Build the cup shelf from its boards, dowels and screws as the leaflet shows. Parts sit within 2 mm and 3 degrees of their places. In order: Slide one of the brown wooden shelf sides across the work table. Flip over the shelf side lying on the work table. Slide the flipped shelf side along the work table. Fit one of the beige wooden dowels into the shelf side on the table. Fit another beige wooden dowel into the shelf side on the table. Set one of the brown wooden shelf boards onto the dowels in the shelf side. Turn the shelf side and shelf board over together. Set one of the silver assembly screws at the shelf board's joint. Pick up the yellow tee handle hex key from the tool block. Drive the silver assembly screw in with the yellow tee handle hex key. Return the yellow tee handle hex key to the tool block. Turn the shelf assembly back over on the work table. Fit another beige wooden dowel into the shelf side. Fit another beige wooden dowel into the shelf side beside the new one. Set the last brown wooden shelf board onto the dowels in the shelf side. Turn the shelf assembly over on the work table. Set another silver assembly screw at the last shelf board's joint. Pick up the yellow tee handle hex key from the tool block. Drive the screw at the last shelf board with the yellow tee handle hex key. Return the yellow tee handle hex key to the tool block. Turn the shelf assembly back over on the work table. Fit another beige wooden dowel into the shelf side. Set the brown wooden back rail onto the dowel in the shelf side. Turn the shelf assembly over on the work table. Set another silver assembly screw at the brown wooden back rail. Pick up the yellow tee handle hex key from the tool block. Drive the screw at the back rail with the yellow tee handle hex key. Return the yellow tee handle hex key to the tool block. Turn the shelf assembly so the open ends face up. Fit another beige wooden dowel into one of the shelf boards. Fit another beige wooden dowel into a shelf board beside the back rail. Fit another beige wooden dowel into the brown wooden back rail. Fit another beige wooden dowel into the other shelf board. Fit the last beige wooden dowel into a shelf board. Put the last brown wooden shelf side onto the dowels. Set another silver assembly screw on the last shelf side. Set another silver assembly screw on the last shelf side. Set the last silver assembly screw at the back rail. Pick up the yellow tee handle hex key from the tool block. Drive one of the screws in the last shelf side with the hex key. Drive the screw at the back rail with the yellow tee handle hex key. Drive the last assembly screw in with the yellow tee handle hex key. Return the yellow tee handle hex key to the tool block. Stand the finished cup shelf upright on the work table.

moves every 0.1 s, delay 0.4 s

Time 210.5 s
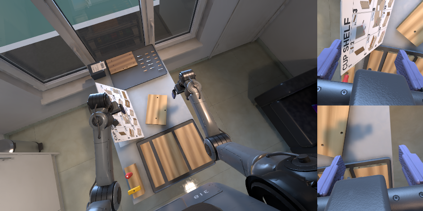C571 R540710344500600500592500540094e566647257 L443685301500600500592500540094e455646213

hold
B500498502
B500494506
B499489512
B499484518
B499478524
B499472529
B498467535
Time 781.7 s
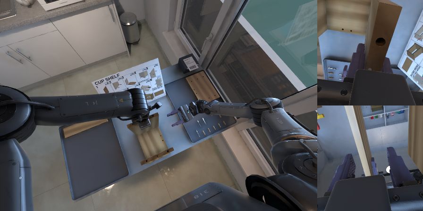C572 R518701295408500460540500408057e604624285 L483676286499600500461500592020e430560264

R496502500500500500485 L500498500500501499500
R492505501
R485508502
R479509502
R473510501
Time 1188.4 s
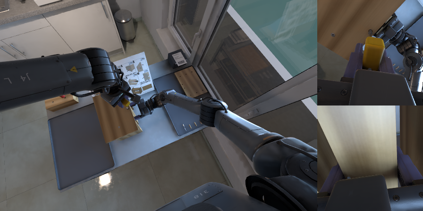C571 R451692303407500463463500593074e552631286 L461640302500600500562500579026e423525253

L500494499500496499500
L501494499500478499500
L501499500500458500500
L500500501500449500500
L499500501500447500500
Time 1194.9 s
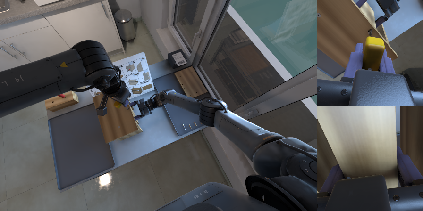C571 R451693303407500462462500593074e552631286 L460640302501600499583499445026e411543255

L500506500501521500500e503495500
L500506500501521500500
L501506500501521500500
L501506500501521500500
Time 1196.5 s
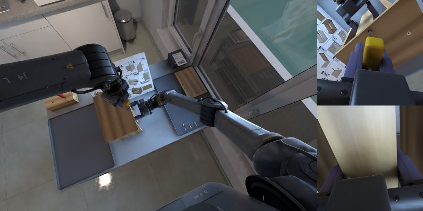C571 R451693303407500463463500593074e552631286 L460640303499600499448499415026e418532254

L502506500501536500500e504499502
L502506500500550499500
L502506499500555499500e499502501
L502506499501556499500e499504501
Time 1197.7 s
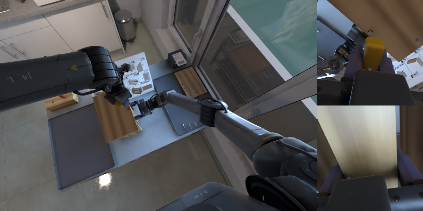C571 R451693303407500463463500593074e552631286 L461641303499600500425499566026e421529254

L501507498500557499500
L500507498500553499500
L501507498500534500500
L501507498501514500500
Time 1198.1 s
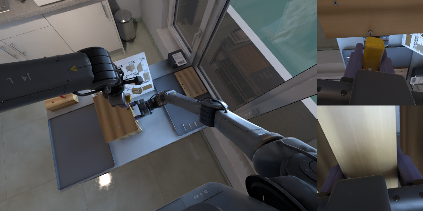C571 R451693303407500463463500593074e552631286 L461641302499600500497500600026e421529254

hold
hold
L501503499500501499500
L501500499500500499500
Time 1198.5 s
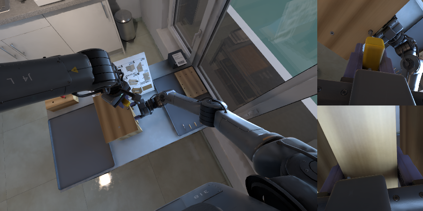C571 R451693303407500463463500593074e552631286 L461641302499600500559500581026e423526254

L500497499500500500500
L500495499499496500500
L500495500499478499500
L501499500500458499500
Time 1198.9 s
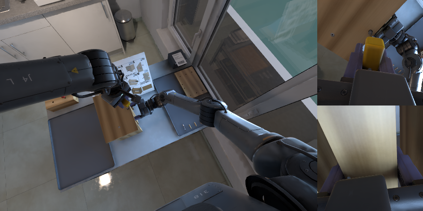C571 R451693303407500463463500593074e552631286 L461641302500600501560500580026e423526254

L500500501500449500500
L500500501500447500500
L500500501500447500500
L500500500500448500500
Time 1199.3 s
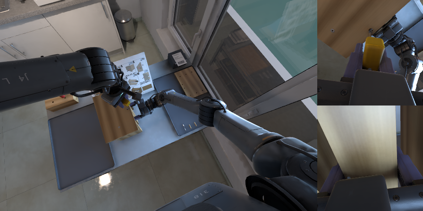C571 R456693304408500460460500592074e556631290 L466640303500600500546500589026e427527254

L499501501500448501500e494512502
L499501501500447501500
L499500501500447500500
L499500500500447500500
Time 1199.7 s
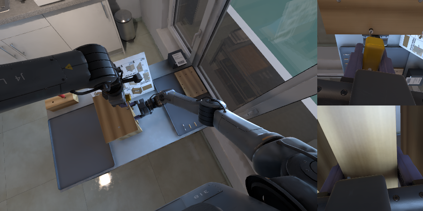C571 R451693303408500461461500592074e551630287 L461639302500600500469500595026e416533254

L499500499500447500500e494511501
L498500500500448500500
L498500500500448500500
L499501500500447500500e498505500
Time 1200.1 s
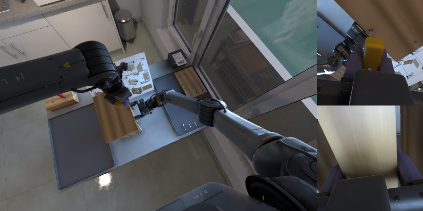C571 R456693304408500460460500592074e556631290 L466640304500600500409500542026e419539256

L499500499500447500500e501499500
L499500499500447500500e499501500
L499500499500447500500e500499500
L500500499500447500500
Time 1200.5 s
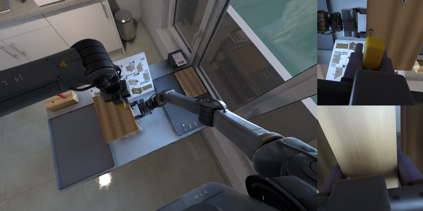C571 R451693303408500461461500592074e551630287 L460639303500600500407500464026e410544255

L500500499500448500500e501499499
L499500499500447500500e501498499
L500499499500447500500e500498500
L500500498500447500500e500499500
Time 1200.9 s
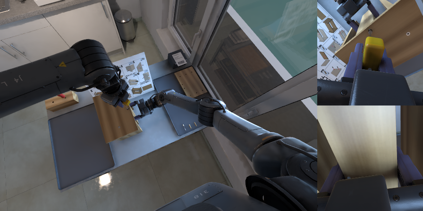C571 R451691304409500459459500591074e551629289 L460638303500600500465500407026e411543255

L500500498500448500500e499501500
L501500499500448499500e500499500
L501500500500447499500
L501500499500451500500e498508501
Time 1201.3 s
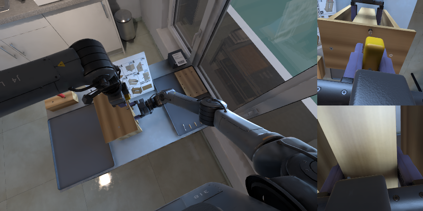C571 R451692303408500461461500592074e551630287 L460639302500600500542500409026e409544255

L500500499500470500500
L500500500500490500500
hold
hold
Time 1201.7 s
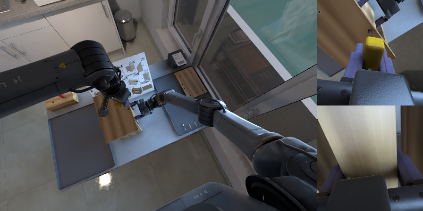C571 R451691303409500459459500591074e551629289 L461638303500600500595500470026e411543255

L499500500500499500500
hold
L499502500500499500500
L499503500
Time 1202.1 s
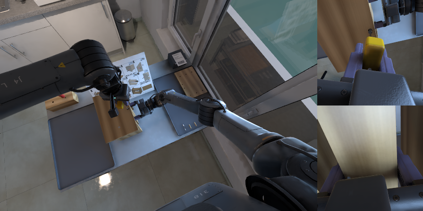C571 R451693303408500461461500592074e551630287 L460639302500600501600500494026e409546255

L500503500
L500502500
L500503500
L499503500
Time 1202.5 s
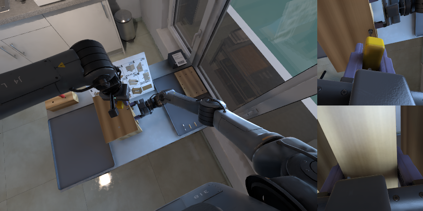C571 R451693303408500461461500592074e551630287 L460640302500600501600500496026e408547255

hold
hold
L500504500
L500506500500503501500
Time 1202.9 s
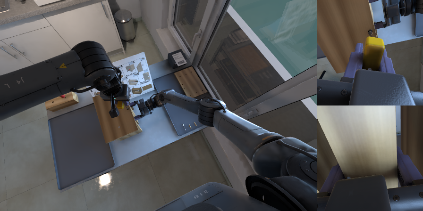C571 R456693304408500460460500592074e556631290 L465641303500600500600500498026e414548256

L499506500500521500500
L499506500501540500500e503493499
L499507500501550500500
L500507500501551500500
L500507500501539500500e504493501
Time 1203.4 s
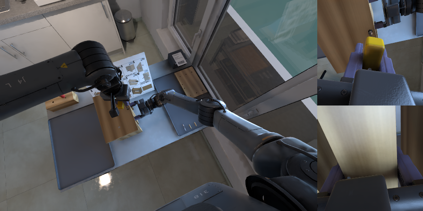C571 R451693303408500461461500592074e551630287 L460641302500600500600500494026e409547256

L500506500501526500500
L500506500501521500500
L500506500501520500500
L500506500501520500500
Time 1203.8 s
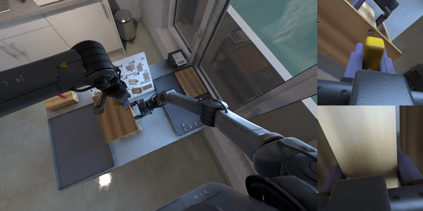C571 R451692303407500463463500593074e553631286 L460640302501600499577499436026e410543255

L500506500501520500500
L501506500501520500500
L501506500502520500500e504496500
L501506500502520500500
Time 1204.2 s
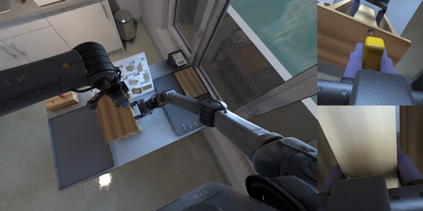C571 R451693303407500463463500593074e552631286 L460641302501600499554499416026e412541255

L501506500501520500500
L501507500501520500500
L501507500501522500500
L501507500501534500500
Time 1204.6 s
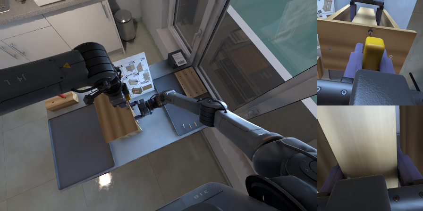C571 R451693303407500463463500593074e552631286 L460641302500600499530499405026e413539255

L501507500501547500500e508490500
L501507501501552499500
L502507501501553499500
L502507500502553500500e511489501
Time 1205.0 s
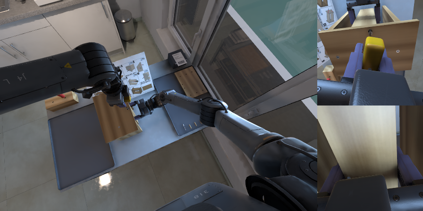C571 R451692303407500463463500593074e552631286 L460641303500600499504499400026e414537255

L502507500502554500500e507493501
L502507500501554499500
L501507500501553499500e499504501
L502507499501553499500
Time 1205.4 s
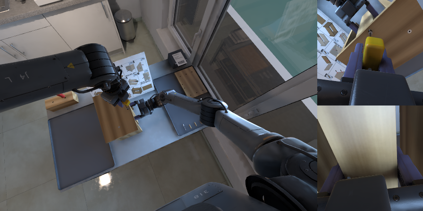C571 R451692303407500463463500593074e552631286 L460641303500600498439498421026e418532255

L502507499501553499500e498504501
L502507499501554499500
L501507499501554499500e499504501
L501507498501553499500e497505501
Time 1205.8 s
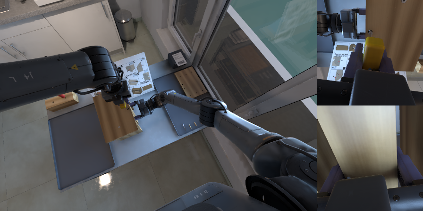C571 R451693303407500463463500593074e552631286 L460641303499600499401499485026e421530255

L501507498501553499500e497504501
L501507498501554500500e500502501
L501507498501554500500e500503501
L501507498500553500500
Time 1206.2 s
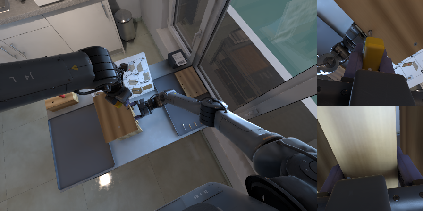C571 R451693303407500463463500593074e552631286 L461641303499600499419500558026e421530255

L500507498500553499500e499502501
L500507498500554499500
L500507498501550500500
L501507498501532500500
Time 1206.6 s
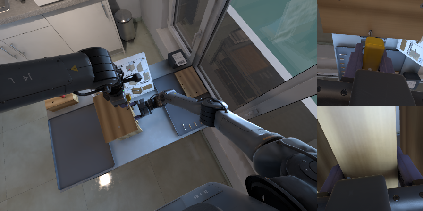C571 R451693303407500463463500593074e552631286 L461641302499600500481500598026e420529254

L501507499500514500500
hold
hold
L500504499501502499500
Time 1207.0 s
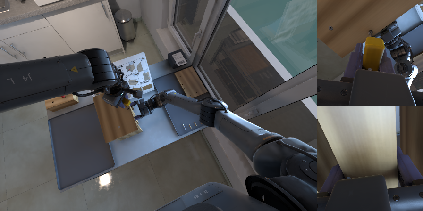C571 R451693303407500463463500593074e552631286 L461641302500600500552500585026e422527254

L500500499
L500497499500502500500
L501495500500498500500
L501494500500479500500
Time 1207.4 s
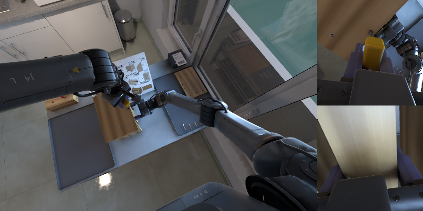C571 R451693303407500463463500593074e552631286 L461641302499600500560501580026e423527254

L501497501500458500500
L500501500500449500500
L500501500500447500500
L500500500500447500500
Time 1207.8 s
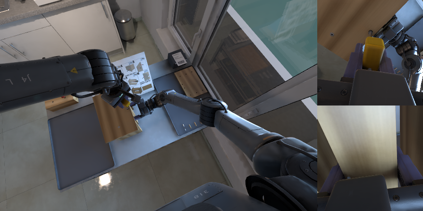C571 R456693304408500461461500592074e557631290 L466641304500600501557500582026e428527255

L500500501500447500500
L500500501500447500500
L500500500500447500500e493511501
L499500501500447500500
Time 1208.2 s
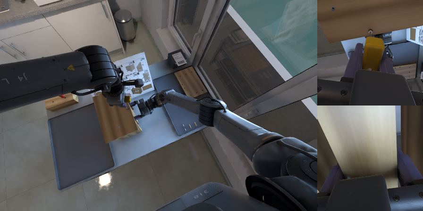C571 R451693303408500461461500592074e551630287 L461640302500600500490500599026e418531254

L499500501500447500500
L499501500500447500500
L499501500500448500500
L499500500500448500500e496510501
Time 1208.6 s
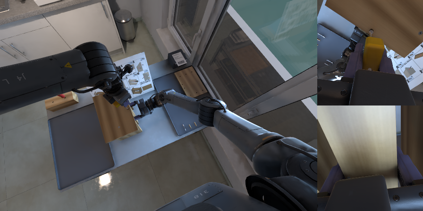C571 R451693303408500461461500592074e551630287 L461640303500600500420500561026e414537255

L499500499500447501500e499502500
L498500499500447501500e500499500
L499500499500447500500e500498499
L499500500500447500500e499498499
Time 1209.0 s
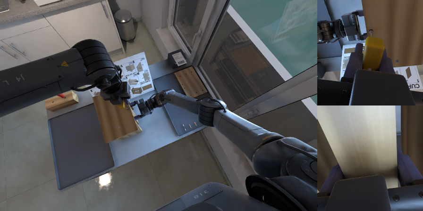C571 R451693303408500461461500592074e551630287 L461640303500600500401500484026e410544255

L499500499500447500500e498501499
L499499499500447500500e499499499
L500500499500447500500e499502500
L500500499500447500500e500498500
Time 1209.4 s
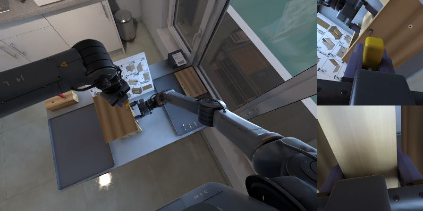C571 R451693303408500461461500592074e551631287 L460640303500600500445500417026e410545255

L500501498500447500500e499500499
L500500499500447500500e499500499
L501500499500447499500e499499499
L500499499500447500500
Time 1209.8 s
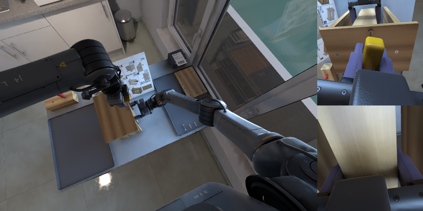C571 R451693303408500461461500592074e551630287 L460640302500600500523500403026e410545255

L500500498500451500500
L500500499500470500500
L500500500500490500500
hold
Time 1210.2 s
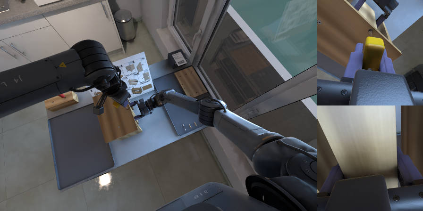C571 R456693304408500460460500592074e556631290 L465640304500600500588500452026e415545256

L500500500500500500500
hold
hold
hold
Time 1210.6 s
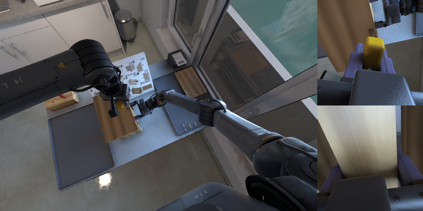C571 R451693303408500461461500592074e551630287 L460640302500600500600500496026e408548255

L500500499500499500500
L500502499
L499504500
L500504500
L500503500e502498501
L500504500
L500502499
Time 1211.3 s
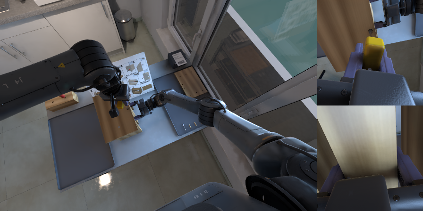C571 R451693303408500461461500592074e551630287 L460640301500600500600500497026e408548255

hold
hold
hold
L500505499
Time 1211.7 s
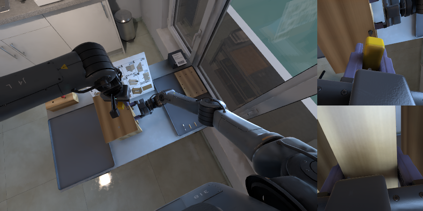C571 R451693303408500461461500592074e550630287 L460642302500600500600500497026e408548255

L500506499500504500500
L499507500500522500500
L499507500500540500500
L499508500500549500500e505492500
L500508500500551500500
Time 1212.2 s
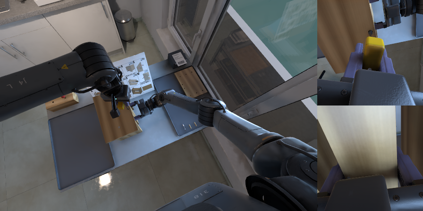C571 R451691303409500459459500591074e551629289 L461640303500600500600500498026e410546255

R500500499500500500500 L500500499500494500500
hold
R500500500 L500500500
hold
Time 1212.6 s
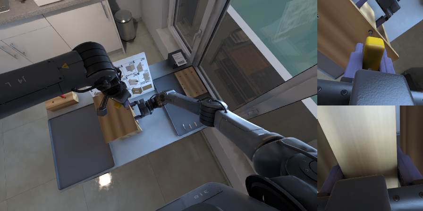C571 R451693303407500463463500593074e552631286 L460641302500600499583499443026e410545255

hold
L499503500
L499505501500501500500
L499506501500520500500
